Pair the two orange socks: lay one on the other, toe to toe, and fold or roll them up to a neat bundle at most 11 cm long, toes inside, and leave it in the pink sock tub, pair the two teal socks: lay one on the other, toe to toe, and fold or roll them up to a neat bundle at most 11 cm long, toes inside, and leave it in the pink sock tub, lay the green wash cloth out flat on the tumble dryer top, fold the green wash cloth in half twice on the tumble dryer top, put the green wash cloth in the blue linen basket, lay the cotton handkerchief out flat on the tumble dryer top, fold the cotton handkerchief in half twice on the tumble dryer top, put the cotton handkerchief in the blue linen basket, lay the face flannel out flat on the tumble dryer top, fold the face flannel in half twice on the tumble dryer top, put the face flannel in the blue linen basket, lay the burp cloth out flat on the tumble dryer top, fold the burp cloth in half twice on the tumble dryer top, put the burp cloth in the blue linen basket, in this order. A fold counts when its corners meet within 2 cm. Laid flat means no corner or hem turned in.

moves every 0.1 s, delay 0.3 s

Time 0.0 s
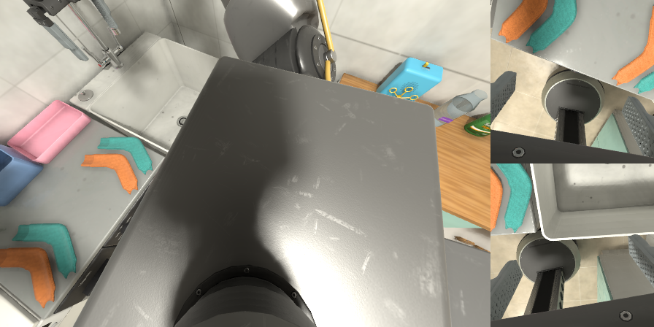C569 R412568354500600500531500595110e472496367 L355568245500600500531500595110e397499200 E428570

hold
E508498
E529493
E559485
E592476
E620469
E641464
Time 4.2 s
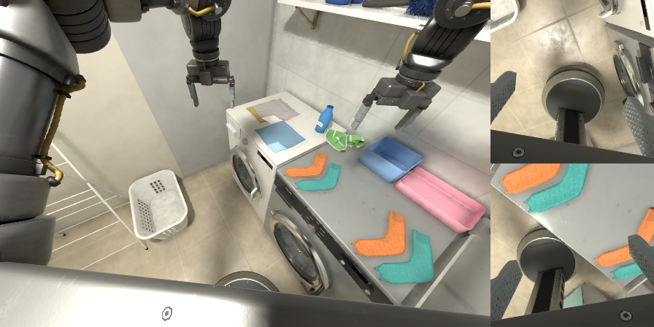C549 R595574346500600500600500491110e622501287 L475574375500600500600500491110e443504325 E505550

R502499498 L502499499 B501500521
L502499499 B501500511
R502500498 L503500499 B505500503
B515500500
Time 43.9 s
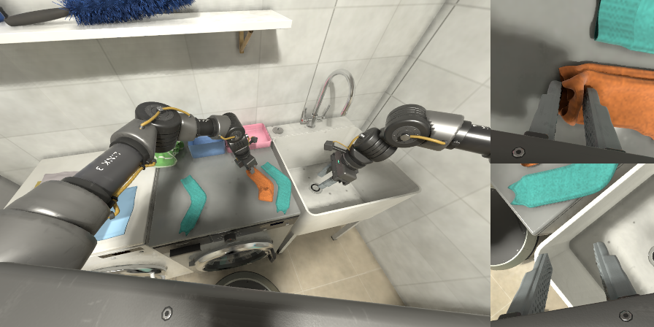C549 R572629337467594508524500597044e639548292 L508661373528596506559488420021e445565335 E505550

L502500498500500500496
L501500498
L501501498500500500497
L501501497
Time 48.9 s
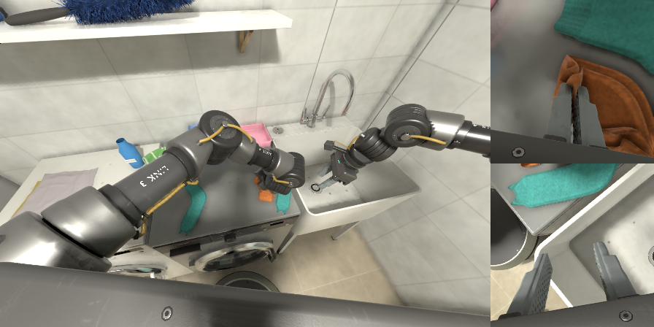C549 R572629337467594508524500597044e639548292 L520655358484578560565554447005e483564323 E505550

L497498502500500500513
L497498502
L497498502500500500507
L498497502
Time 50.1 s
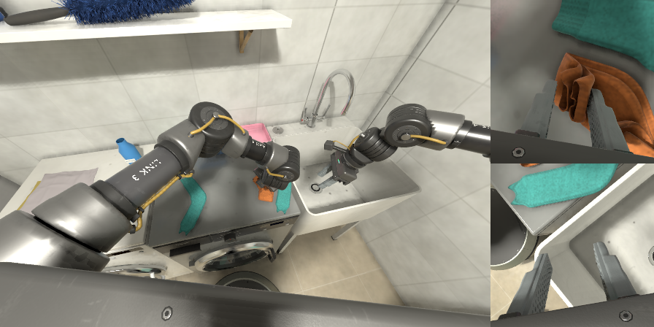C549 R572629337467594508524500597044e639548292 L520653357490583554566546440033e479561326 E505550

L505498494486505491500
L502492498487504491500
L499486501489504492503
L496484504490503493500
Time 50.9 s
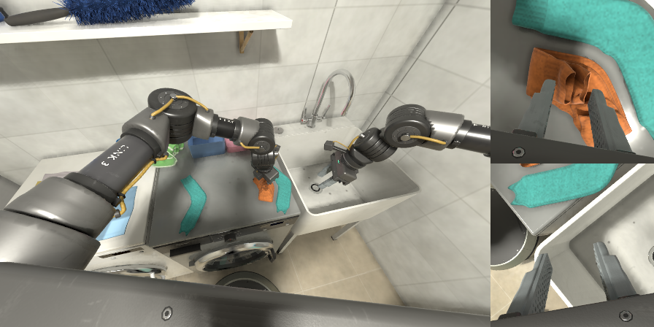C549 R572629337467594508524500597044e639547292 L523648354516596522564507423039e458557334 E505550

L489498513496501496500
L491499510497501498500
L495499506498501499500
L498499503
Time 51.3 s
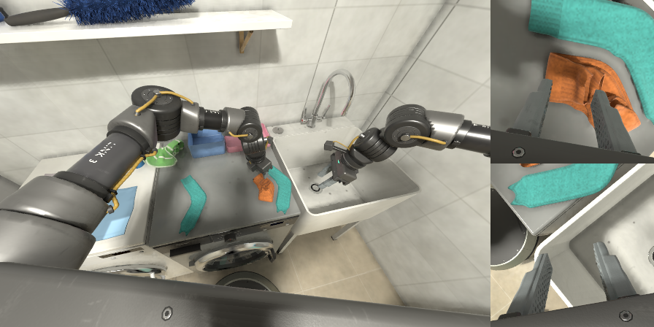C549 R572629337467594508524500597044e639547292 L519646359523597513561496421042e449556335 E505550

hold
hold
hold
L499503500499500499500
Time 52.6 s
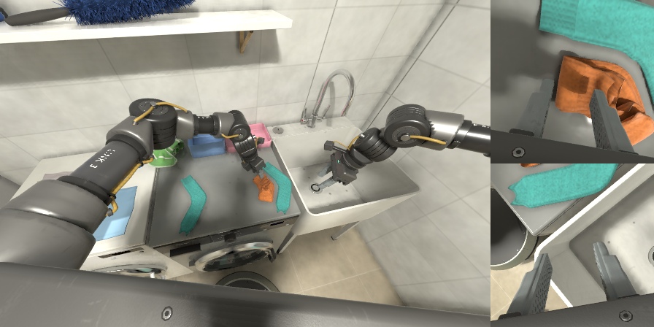C550 R572629337467594508524500597044e639547292 L516654363531595502561482423039e444564335 E505550

hold
hold
hold
L500502500500500500497
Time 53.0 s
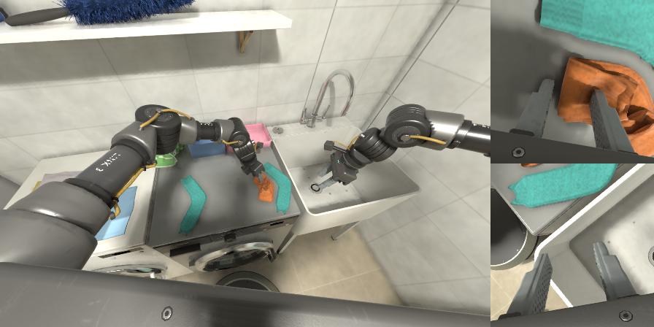C549 R572629337467594508524500597044e639547292 L516660363532595502561481423038e445567335 E505550

L500502499
L501502498
L502501498
L503501497499500500497
L503501497
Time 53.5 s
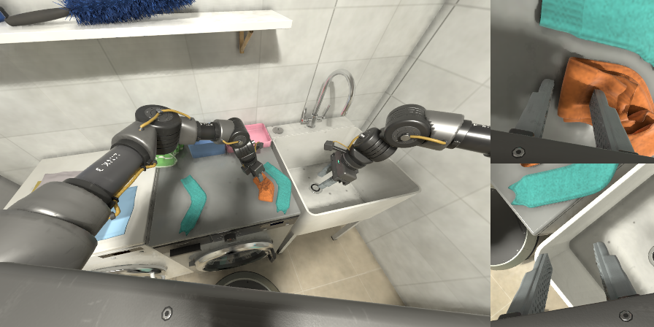C549 R572629337467594508524500597044e639547292 L516660363532595503561482423035e445567335 E505550

L502500497500500500497
L502500497
L502500498500500500497
L502500498
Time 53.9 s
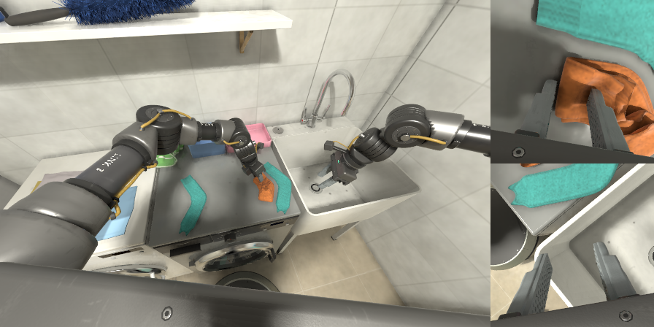C549 R572629337467594508524500597044e639547292 L517660362532595502561481423030e445567335 E505550

L502500498500500500497
L502500498
L501500498500500500497
L501500498
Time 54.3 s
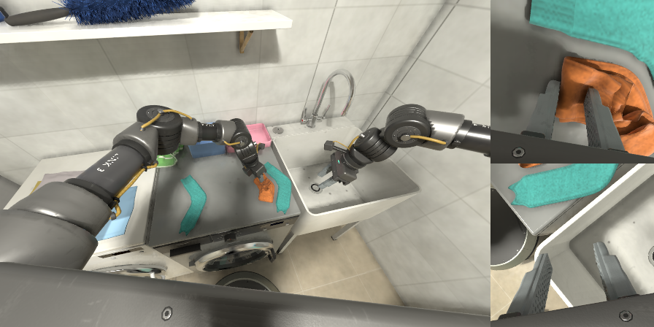C549 R572629337467594508524500597044e639547292 L518660361532595502561482423024e446567335 E505550

L501500499500500500497
hold
L500500500500500500497
hold
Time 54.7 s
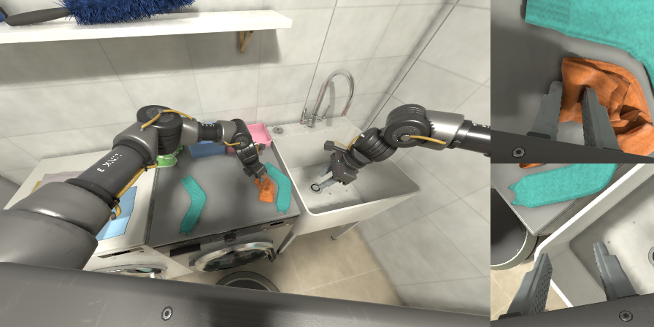C549 R572629337467594508524500597044e639547292 L518660360532595502561482423019e446567335 E505550

L500500500500500500497
hold
L500500500500500500497
hold
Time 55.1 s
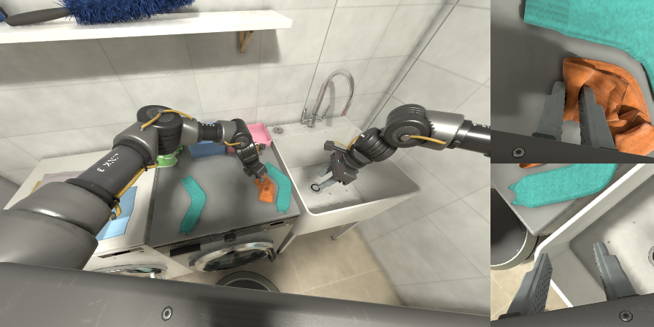C549 R572629337467594508524500597044e639547292 L518660360532595502561481423013e446567335 E505550

L500501500500500500497
hold
hold
hold
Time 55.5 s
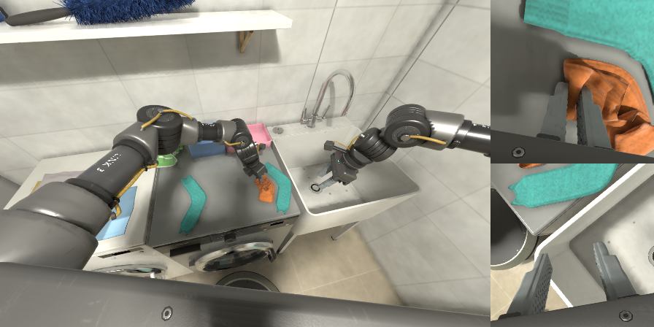C549 R572629337467594508524500597044e639547292 L519659360532595502561481423009e446567335 E505550

L500501500500501500497
L500501500500501500507
L500501500500500500507
hold
hold
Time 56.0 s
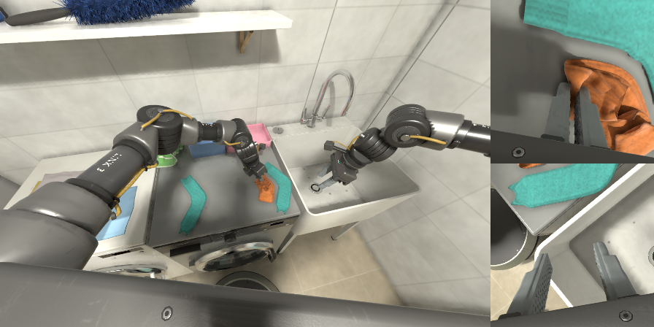C549 R572629337467594508524500597044e639547292 L519659360532595502561481423007e446567335 E505550

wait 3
L500499499501500501500
L500496499503501503500
L502491498506501505500
L502487497507502506500
L503485496509503507500
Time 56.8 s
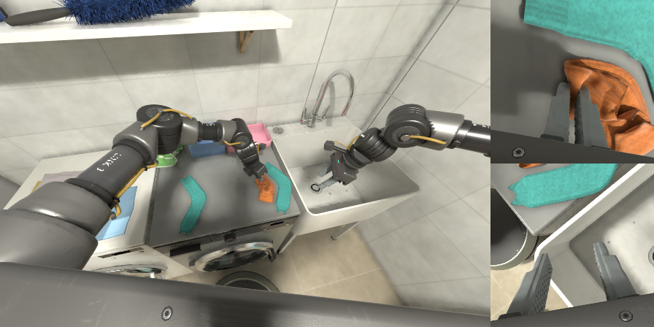C549 R572629337467594508524500597044e639547292 L519659360531595503561483423007e446567335 E505550

L503485495510504507500
L503488493510507506500
L503490494510510506500
L503492493511512506500
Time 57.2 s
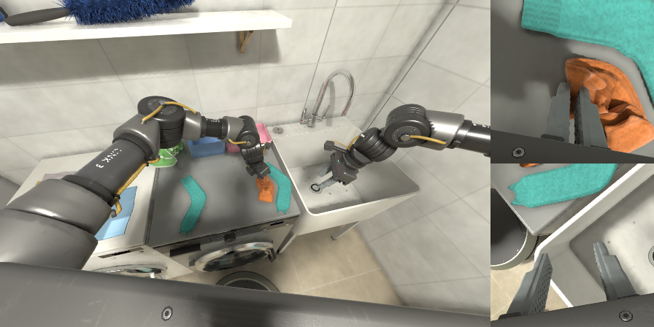C549 R572629337467594508524500597044e639547292 L520654359523596513559497419007e449562335 E505550

L503492492511512506500
L503493490510512506500e513486499
L504493490509511506500
L503495492507508505500
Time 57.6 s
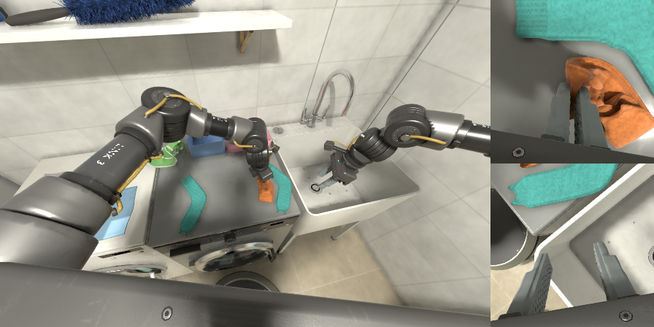C549 R572629337467594508524500597044e639547292 L521650356517595525546515413007e454556335 E505550

L502497495505505503500
L500499498
L499500499501501500500
hold
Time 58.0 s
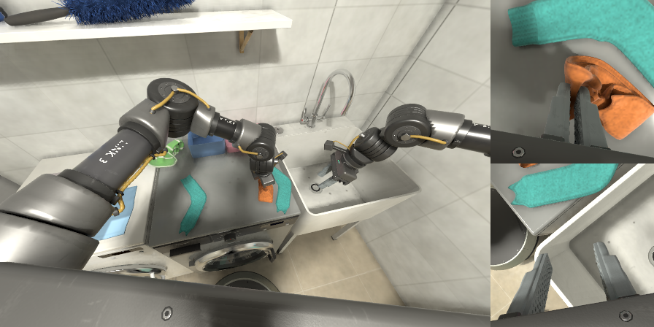C549 R572629337467594508524500597044e638547292 L522647352514593534532529410007e459551334 E505550

L500500500
hold
hold
hold
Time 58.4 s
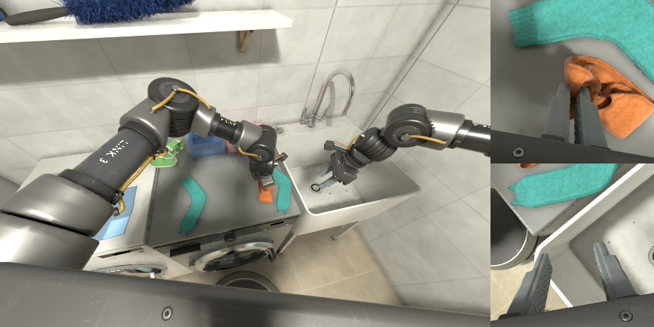C549 R572629337467594508524500597044e639547292 L522647352514592536531530410007e460551333 E505550

L501500500
hold
hold
hold
hold
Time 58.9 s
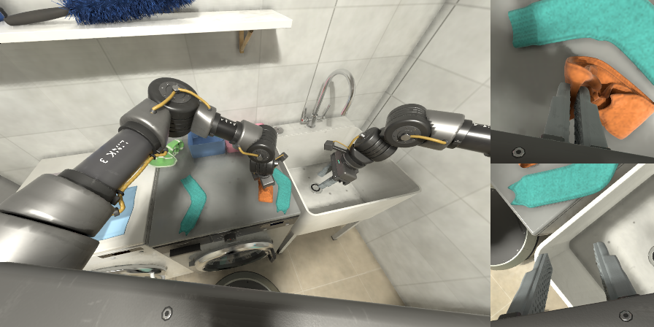C549 R572629337467594508524500597044e639547292 L522647352514592536531530410007e460551333 E505550

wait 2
L500499498502502500500
L500499495504503500500
L500500492507506501500
L500501490510508502500
L500502489511510502500
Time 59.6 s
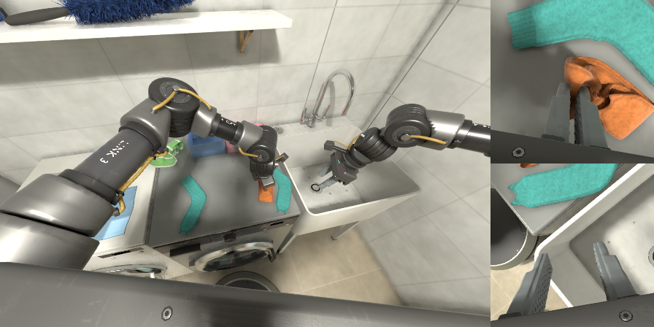C549 R572629337467594508524500597044e639547292 L523647351515592537529532410007e460551333 E505550

L500502489512510502500
L499502489512510502500
L500503489512510502500
L499505489512509501500e505518498
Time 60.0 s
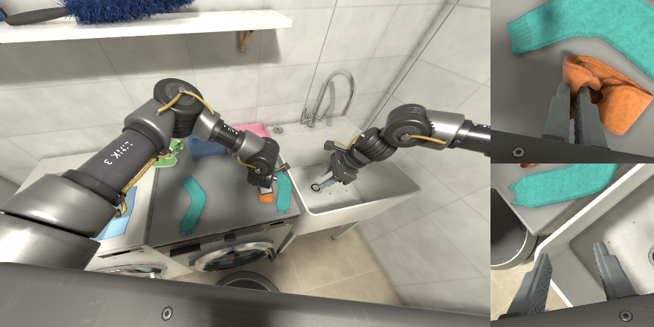C549 R572629337467594508524500597044e639547292 L523647347518586547518545412007e462551333 E505550

L499507488511507500500e501528498
L498509489510506500500e500530498
L499509490509505500500e504525497
L499508493507504500500e506515497
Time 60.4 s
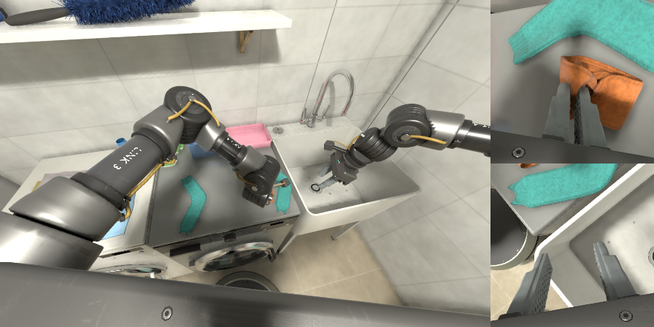C549 R572629337467594508524500597044e638547292 L522649343524577559505559420007e466555332 E505550

L500505496505502500500
hold
L499501500
hold
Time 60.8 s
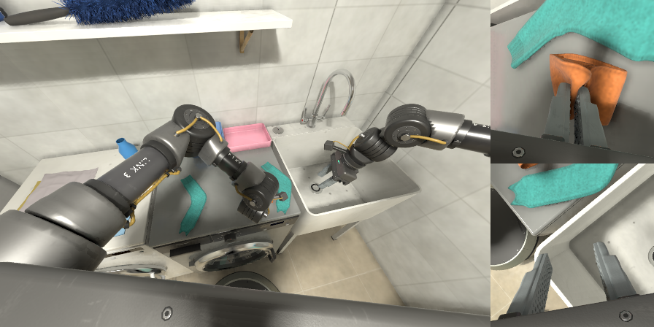C549 R572629337467594508524500597044e639547292 L522652339528570566500568427007e467565330 E505550

hold
hold
hold
hold
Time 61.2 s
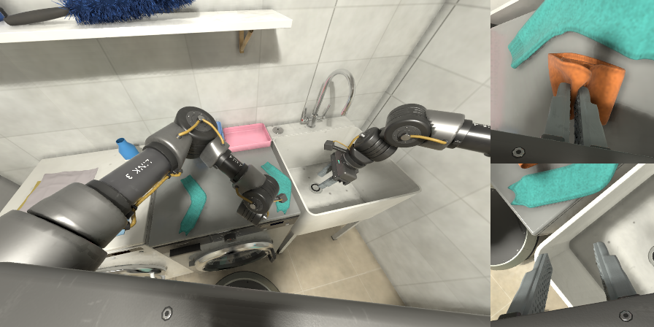C549 R572629337467594508524500597044e639547292 L522653339528569566500569428007e468566330 E505550

L500500499
L499501497
L499502494
L499503493
L499502494
L499502496500500500514
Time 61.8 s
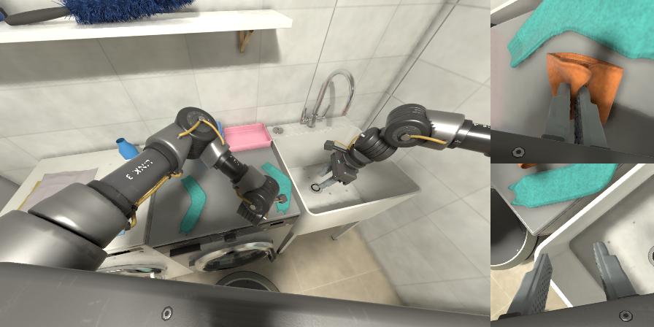C549 R572629337467594508524500597044e639547292 L522653338528569566500569428007e468566330 E505550

L499500499500500500506
L499499501500500500511
L499498502
L500498502500500500506
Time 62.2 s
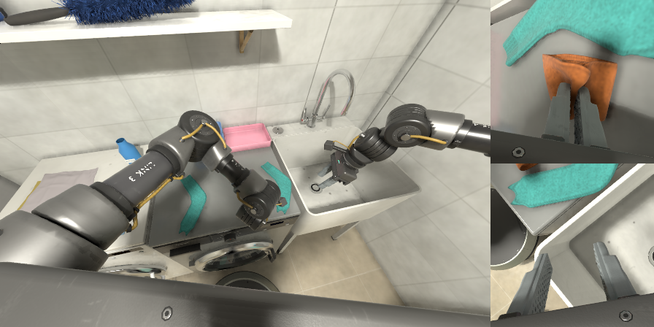C549 R572629337467594508524500597044e639547292 L521654336528569566500569428007e470568329 E505550

L500498502
L500498502500500500506
L500497502
L500497502
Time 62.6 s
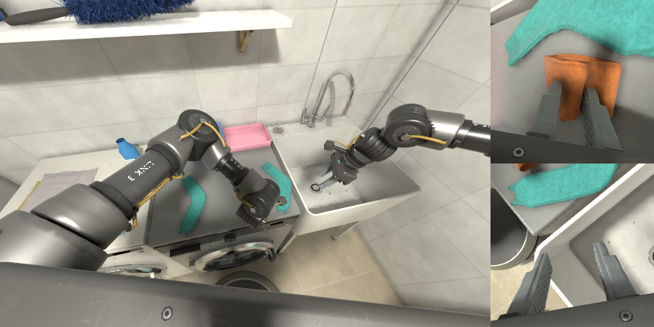C549 R572629337467594508524500597044e639547292 L521653337528569566500569428023e469567329 E505550

L499499500498501500500
L499500497495501501500
L499501493491502502500
L498501490487503502500
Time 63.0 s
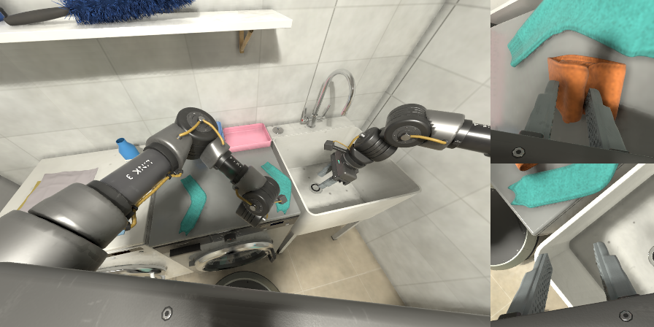C549 R572629337467594508524500597044e639547292 L521652338528570566500569427029e469566330 E505550

L498501489485503503500e481487508
L498500489484504503500e482487505
L499500489484504503500
L499499489484504503500
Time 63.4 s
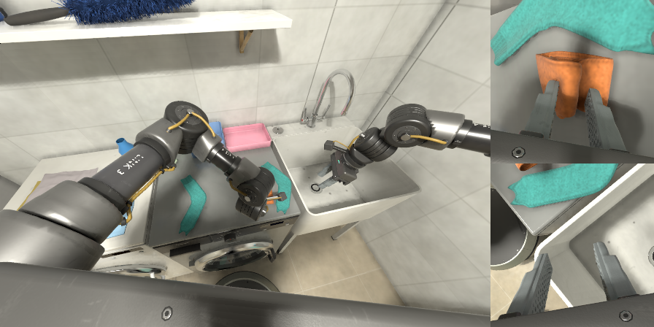C549 R572629337467594508524500597044e639547292 L521653335528579554496558418029e463564332 E505550

L498498492484503503500
L497495494484502502500
L497489496486501500500
L497483498489500499508
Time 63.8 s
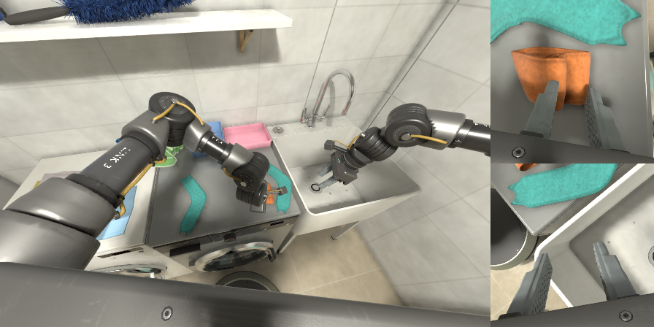C549 R572629337467594508524500597044e639547292 L520652330526591533489537408029e456559334 E505550

L496483499491496499500
L494485500491492498521
L491486503492489497500
L488487506493488497510
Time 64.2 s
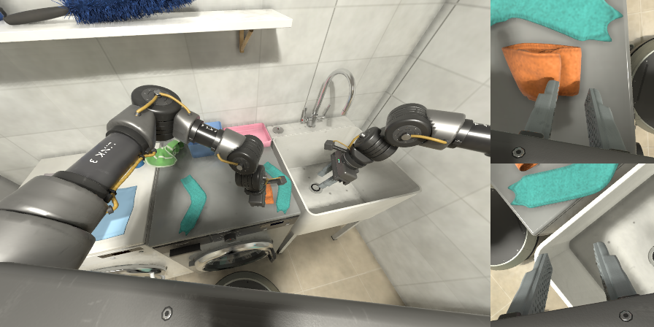C549 R572629337467594508524500597044e639547292 L519647329526595516488520403030e449556335 E505550

Re500500500 L487488507494488498500e481492501
L486489507494489498508e480493501
Re500500500 L487490507495490498500e480493500
L487491507496491498503
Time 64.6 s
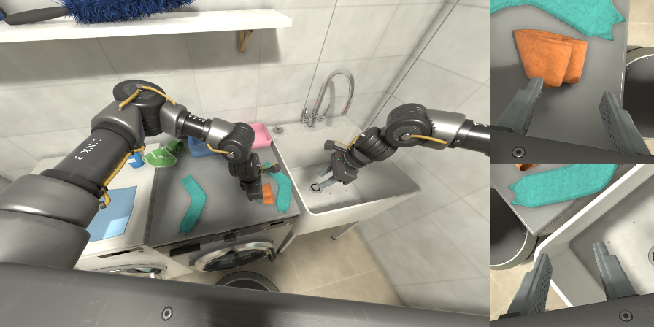C549 R572629337467594508524500597044e639547292 L515641330528595510505509400059e441553336 E505550

L490492505497493498500
L494495503498496499500
L497498501
hold
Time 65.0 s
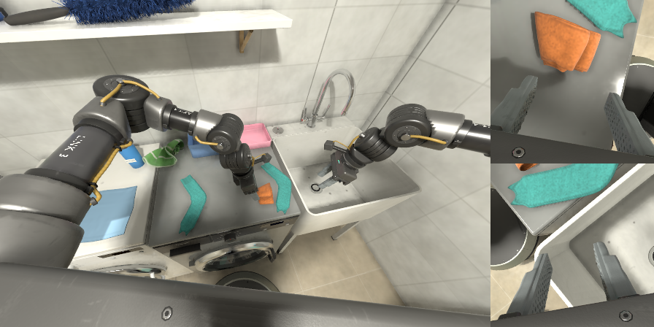C549 R572629337467594508524500597044e639547292 L510637333530595507519502402070e433550336 E505550

hold
hold
hold
hold
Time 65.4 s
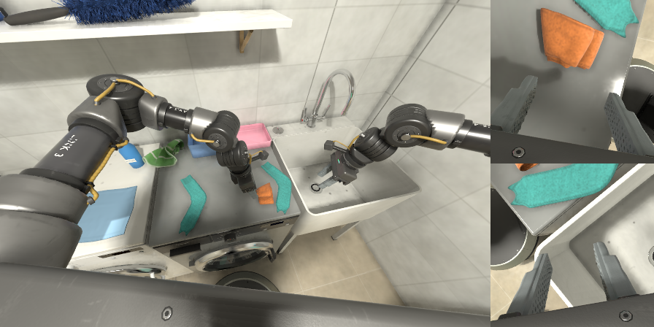C549 R572629337467594508524500597044e639547292 L508636334530595507521500402070e431550336 E505550

hold
L499500500
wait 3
L502502501499499500503
L506503502499499500512
L511506505500499501500
L514509507500498502519
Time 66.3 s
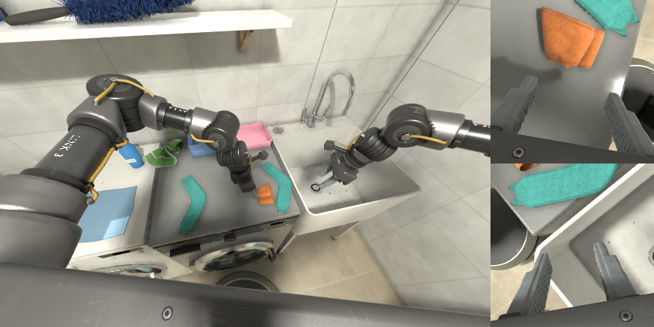C549 R572629337467594508524500597044e639547292 L508637334530595507521500402070e430550336 E505550

L516511507500497502500
L517512507500497502515
L516513506500497502500
L514515505499497502500
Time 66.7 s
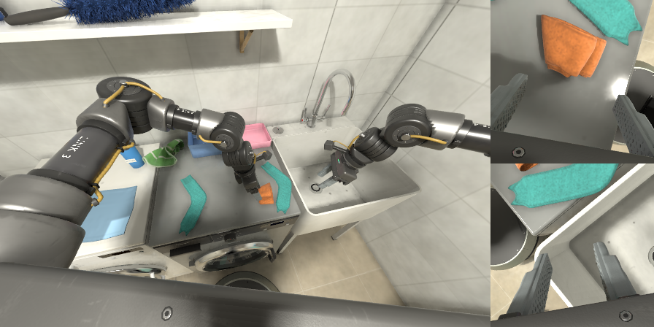C549 R572629337467594508524500597044e639547292 L512639336528596507523500403095e435551336 E505550

L511517504
L509520503
L506522501
L504521501e508512498
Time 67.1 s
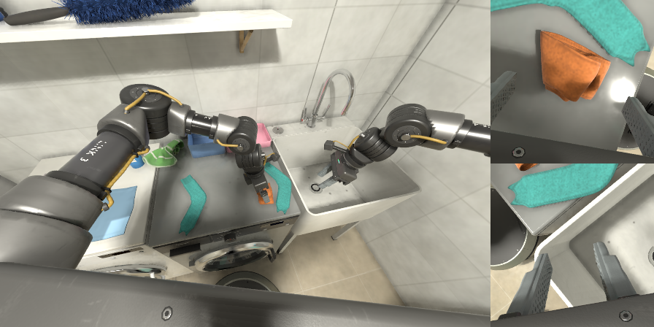C549 R572629337467594508524500597044e639547292 L519645338525597507527500404110e445555336 E505550

L503521500
L503519500
L501515500
L500509501
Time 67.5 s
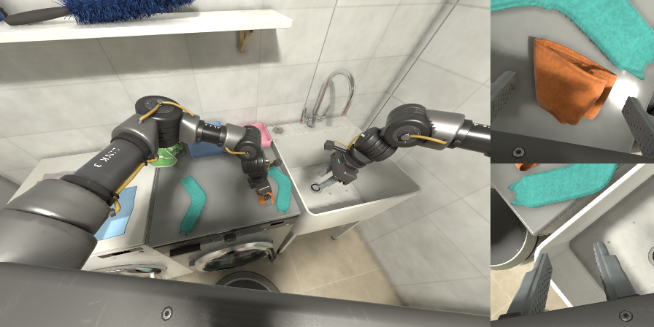C549 R572629337467594508524500597044e639547292 L522654339525597507528499404110e449562335 E505550

L500505500
hold
hold
hold
